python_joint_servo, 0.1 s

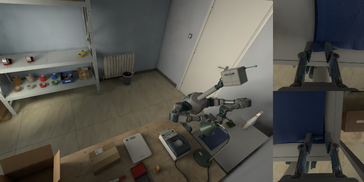R joints 147 48 -99 128 -77 83 -113, 472 -152 837, 26 6 -96, 20 -98 -1, 30. L joints 152 40 -97 136 -71 87 -75, 403 127 840, 26 6 -96, 20 -98 -1, 30. Torso joints 83. Base. Camera 936 -1110 1941, -73 27 -63, 27 96 9
right.servo_j([2.568, 0.843, -1.729, 2.227, -1.346, 1.446, -1.973])
right.gripper.move(0.030)
left.servo_j([2.658, 0.703, -1.691, 2.375, -1.248, 1.515, -1.311])
left.gripper.move(0.030)
torso.move(0.083)
base.move(0.000, 0.000, 0.000)

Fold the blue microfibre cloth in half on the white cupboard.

right.servo_j([2.600, 0.845, -1.705, 2.214, -1.296, 1.477, -1.984])
left.servo_j([2.677, 0.724, -1.598, 2.350, -1.156, 1.590, -1.332])
